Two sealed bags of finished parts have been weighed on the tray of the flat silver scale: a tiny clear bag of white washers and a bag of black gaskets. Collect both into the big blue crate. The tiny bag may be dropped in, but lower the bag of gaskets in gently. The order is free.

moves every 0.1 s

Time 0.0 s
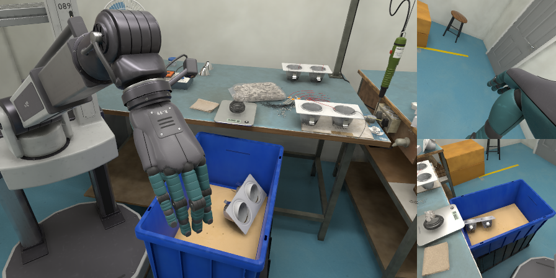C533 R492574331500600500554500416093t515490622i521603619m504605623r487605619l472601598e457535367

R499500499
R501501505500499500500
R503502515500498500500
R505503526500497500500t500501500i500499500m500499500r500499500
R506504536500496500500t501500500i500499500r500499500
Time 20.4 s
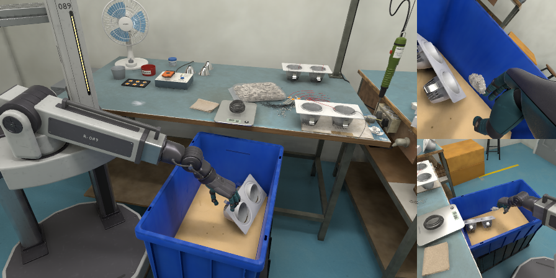C533 R517693446500600500600500491042t515519622i521576623m504576623r487576619l472578607e465634446

hold
hold
hold
hold
hold
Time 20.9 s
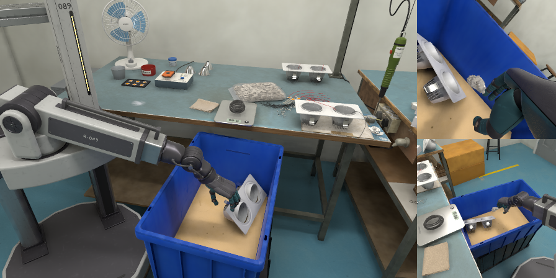C533 R517693446500600500600500491042t515519622i521576623m504576623r487576619l472578607e465634446

hold
hold
hold
hold
hold
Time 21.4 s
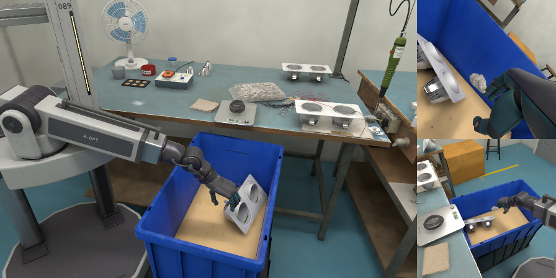C533 R517693446500600500600500491042t515519622i521576623m504576623r487576619l472578607e465634446

hold
hold
hold
hold
hold
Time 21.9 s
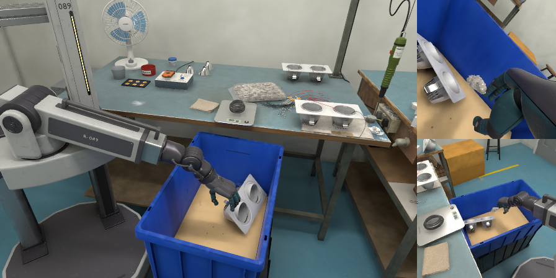C533 R517693446500600500600500491042t515519622i521576623m504576623r487576619l472578607e465634446

hold
hold
hold
hold
hold
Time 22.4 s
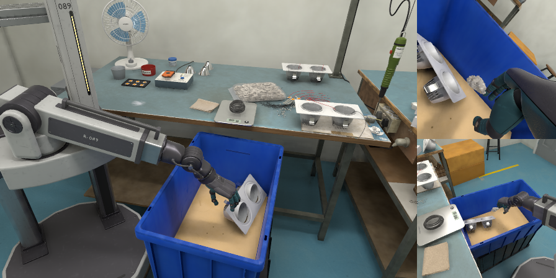C533 R517693446500600500600500491042t515519622i521576623m504576623r487576619l472578607e465634446

hold
hold
hold
hold
hold
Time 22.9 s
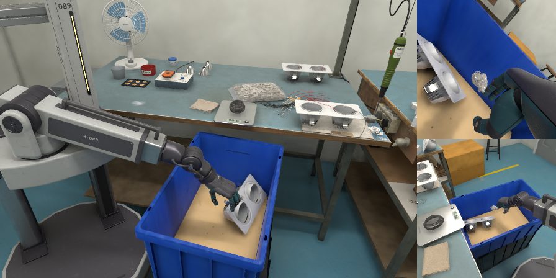C533 R517693446500600500600500491042t515519622i521576623m504576623r487576619l472578607e465634446

hold
hold
hold
hold
hold
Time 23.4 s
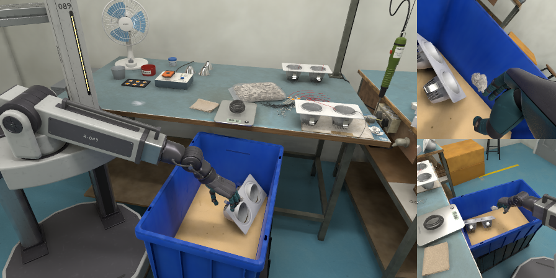C533 R517693446500600500600500491042t515519622i521576623m504576623r487576619l472578607e465634446

hold
hold
hold
hold
hold
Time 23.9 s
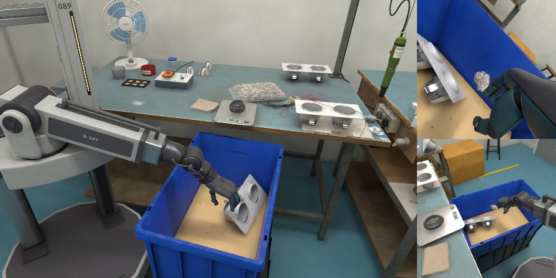C533 R517693446500600500600500491042t515519622i521576623m504576623r487576619l472578607e465634446

hold
hold
hold
hold
hold
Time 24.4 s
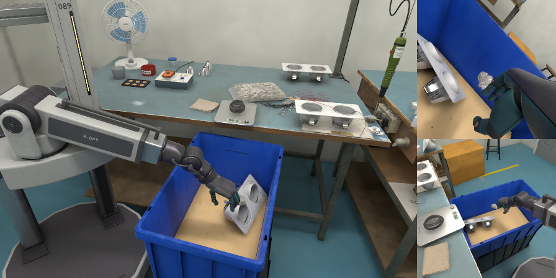C533 R517693446500600500600500491042t515519622i522578623m503574623r487576619l472578607e465634446

Ri498498500
hold
hold
Ri498497500m501503501
hold
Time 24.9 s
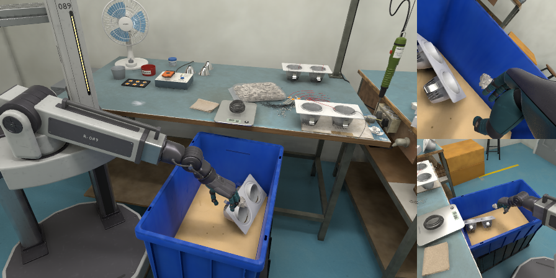C533 R517693446500600500600500491042t515519622i522579623m503573622r487576619l472578607e465634446

Ri498495499m502505501
Ri498496499
Ri497494499m502505500
Ri497493499
Ri497492499m501507501
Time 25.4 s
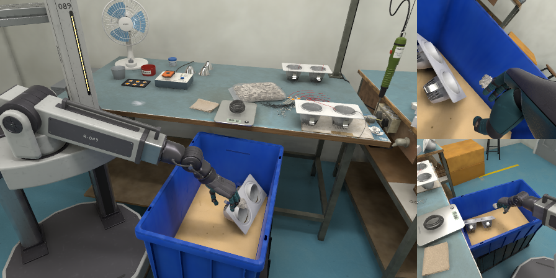C533 R517693446500600500600500491043t515519622i522578623m503575623r487576619l472578607e465634446

hold
Ri497493500m503504501
Ri498492500m503506501
hold
hold
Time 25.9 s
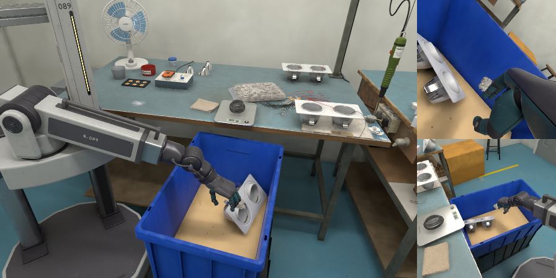C533 R517693446500600500600500491041t515519622i520571623m506580623r487576619l472578607e465634446

Ri499501500m501500500
Ri500502500m500499500
Ri500502501m499498500
Ri500503500
Ri500503500m499498499
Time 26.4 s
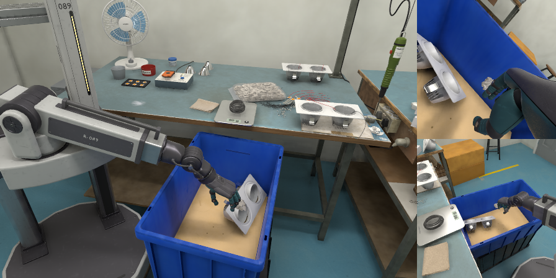C533 R517693446500600500600500491042t515519622i520573623m505578623r487576619l472578607e465634446

hold
Ri500502500m500498499
Ri500502500
hold
Ri500501500
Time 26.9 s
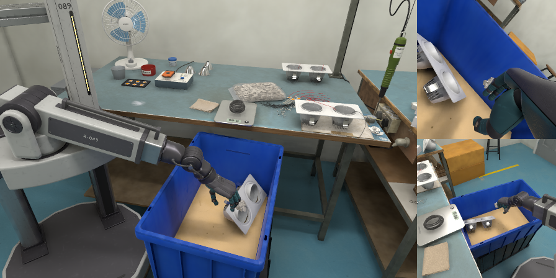C533 R517693446500600500600500491042t515519622i521576623m504576622r487576619l472578607e465634446

hold
hold
hold
Rm501499501
Ri500499500
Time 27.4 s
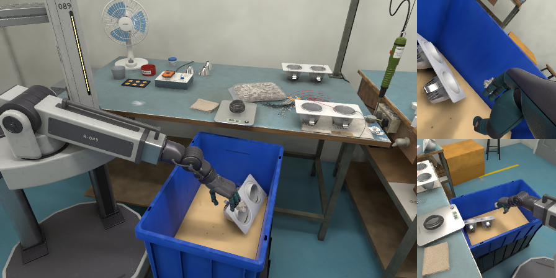C533 R517693446500600500600500491042t515519622i521577623m504576622r487576619l472578607e465634446

Rm500500501
hold
hold
Rm500501500
hold
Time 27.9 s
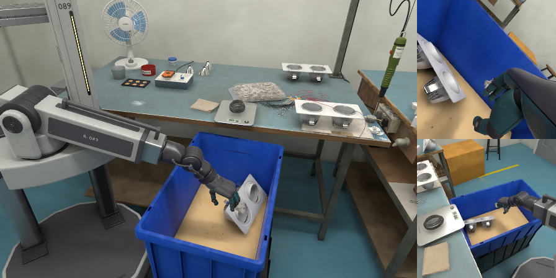C533 R517693446500600500600500491042t515519622i521576623m504575623r487576619l472578607e465634446

hold
hold
hold
Rm500502500
Ri499499500m500502499
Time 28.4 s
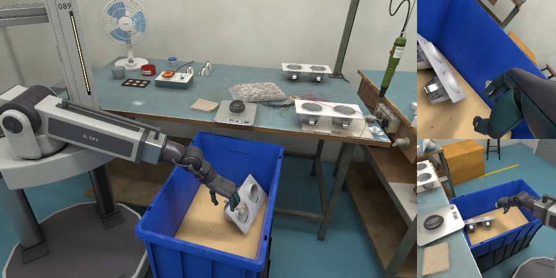C533 R517693446500600500600500491042t515519622i521577623m504575623r487576619l472578607e465634446

hold
Rm500503500
Ri499498500
hold
Ri499497500
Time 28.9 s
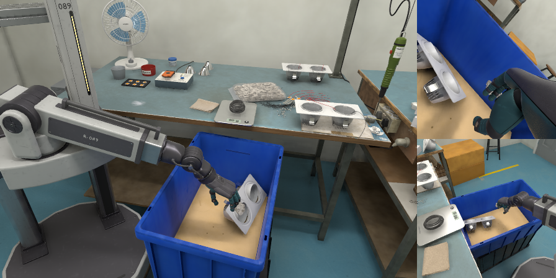C533 R517693446500600500600500491042t515519622i521577623m504575622r487576619l472578607e465634446

Rm501503501
hold
Ri499496500
hold
hold
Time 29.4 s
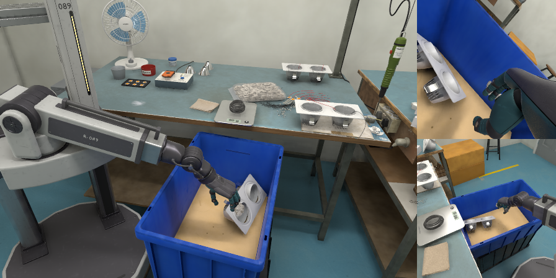C533 R517693446500600500600500491042t515519622i521577623m504575623r487576619l472578607e465634446

Ri499496499m501504501
hold
hold
hold
hold
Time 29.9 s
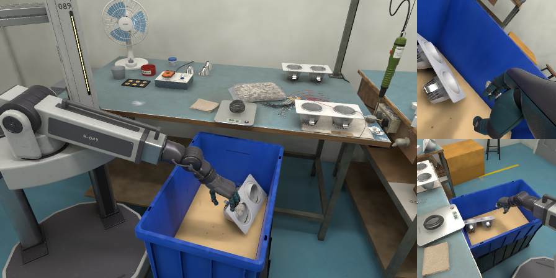C533 R517693446500600500600500491042t515519622i521575623m504576623r487576619l472578607e465634446

Rm500504500
hold
hold
hold
Ri499495500m500506501
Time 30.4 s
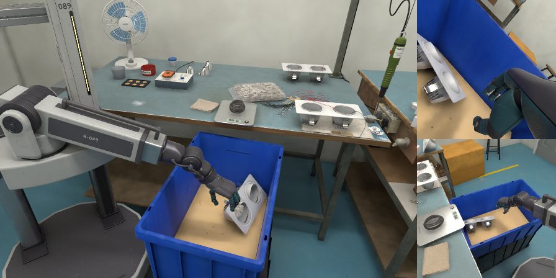C533 R517693446500600500600500491042t515519622i521578623m504574622r487576619l472578607e465634446

Ri499494500
Ri498493500m500507502
Ri498491500
Rm501508502
Ri498490499
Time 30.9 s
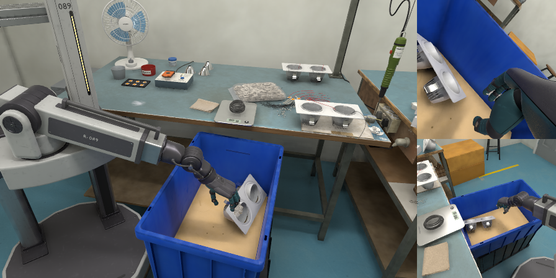C533 R517693446500600500600500491043t515519622i521579623m504574623r487576619l472578607e465634446

Ri498490499m501508501
Ri498488499
Rm501511501r500501500
Ri498486499m501512502
Ri497486499m501513502
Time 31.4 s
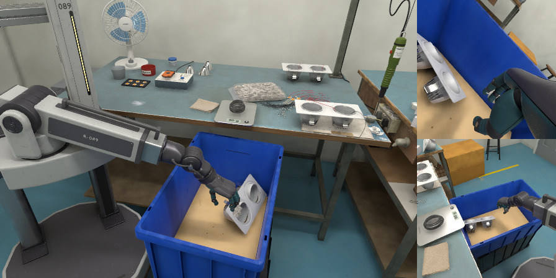C533 R517693446500600500600500491042t515519622i522580623m504573622r487576619l472578607e465634446

Ri497485498
Rm501514501
Ri497484498m501515501
Ri497484498
Ri497484498m502517502
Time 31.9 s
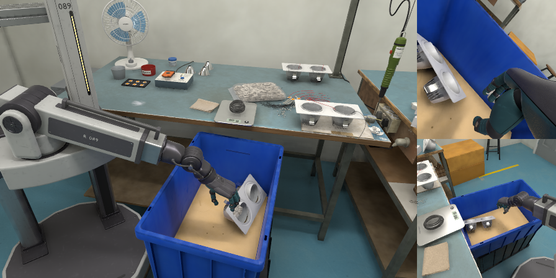C533 R517693446500600500600500491041t515519622i522579623m504572621r487576619l472578607e465634446

R500500501i497483498m502518503
R499500510m502519503
R498499520i497481498m502520503
R498499530i497480497m502520502
R498499538i497479497m502521502
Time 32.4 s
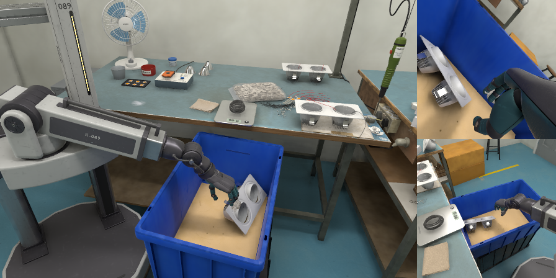C533 R516693455500600500600500491043t515519622i522581623m504572622r487576619l472578607e464634453

R497500544i496477496m502522502
R497500547i496476496m502523502
R497499543i496475496m502524502
R497499538i496474496m502525502
R498499530i496473495m502526502
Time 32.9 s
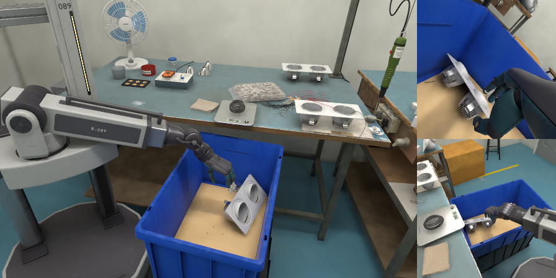C533 R515693478500600499600500491043t515519622i522582623m504571622r487576619l472578607e464634472

R499493522i496472495m502527502
R499461511i496471495m503528502
R499439502i496470494m503529502
R499491499i496469494m504530502
R500549499i497471494m504528501
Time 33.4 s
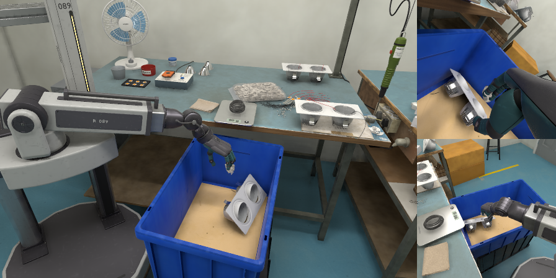C533 R514681484500600500600500491042t515519622i520572622m503580624r487577619l472578607e463625477

R501517499i499478494
R500455498i500494498m500494500
R498451498i501511504m498499500
R499481498i502521506m497501499
Ri502521504m498501498
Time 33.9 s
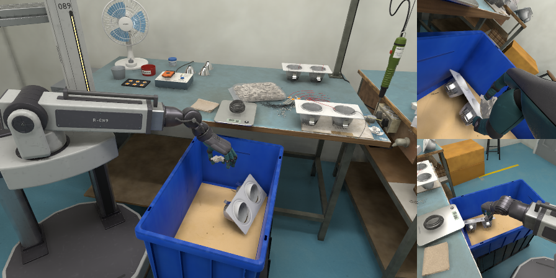C533 R514675484500600500600500491046t516518622i519562621m505598624r487577619l472578607e463620476

Rm499494499
Ri501506500m500490500
Rm500489500
Rm500489500
Rm500489500
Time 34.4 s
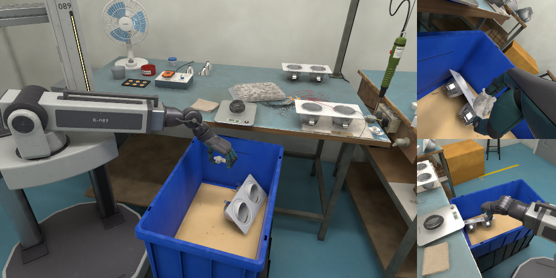C533 R515676484500600500600500491047t515518622i521576623m504585623r487577619l472578607e463620476

Rt500502499i500498500m500500499r500499500
Rt501512498i500493500m500500499r500498500l500499500
Rt501520495i499489499m500498499l500498500
Rt501520494i499488498m500495500r500498500l500498501
Rt499489502i500506500m500494501r500501500l500502500
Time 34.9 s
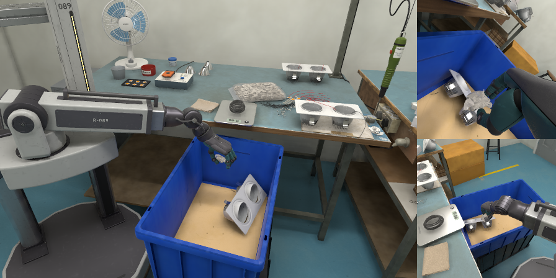C533 R515676484500600500600500491023t516535618i521568622m504579622r487575619l472576607e463620476

Rt499480504i500510500m500496501r500502500
Rt499477504i500512501m500497501
Rt500493501i500508500m501497500
Rt500501500
Rm501494499
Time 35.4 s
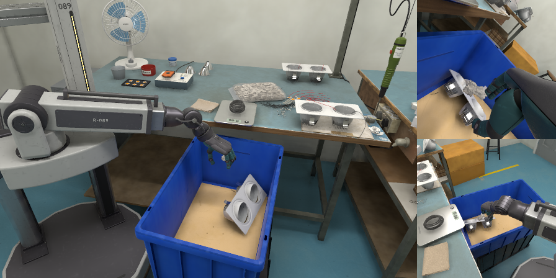C533 R515676484500600500600500491046t515516622i520575623m504580624r487577619l472579607e463620476

Rm500492498
Rt500502500m500491498
Ri501508501m500490498
Rm500488498
Ri502510501m500488497
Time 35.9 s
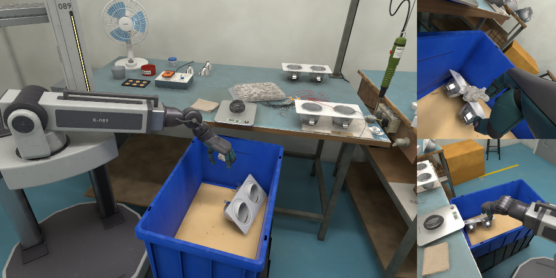C533 R515676484500600500600500491043t515519622i520573623m505581624r487577619l472579607e463620476

Ri502511500m499487497
Rm499487497
Ri502511499m500487497
Ri502512499m500487496
Rm500487496
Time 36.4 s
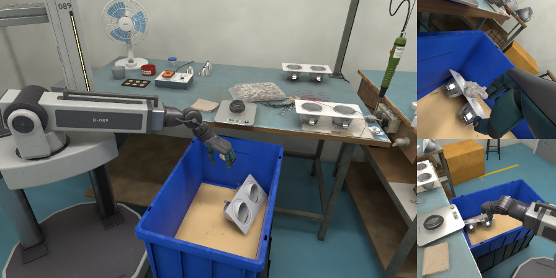C533 R515676484500600500600500491041t515519622i521573623m504578623r487577619l472579607e463620476

Ri502513500m500487496
hold
hold
Ri500503500m501498500
Ri499497501m500507503
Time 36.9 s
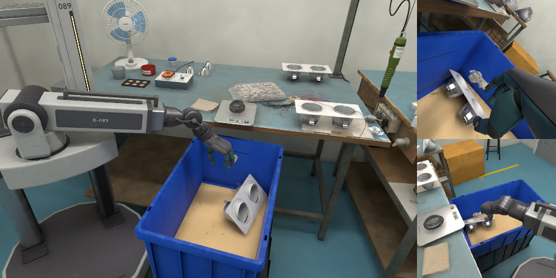C533 R515676484500600500600500491041t515519622i523586623m504566620r487577619l472579607e463620476

Ri499494500m500510503
Ri499493500
Ri499494500
Ri499495500
hold
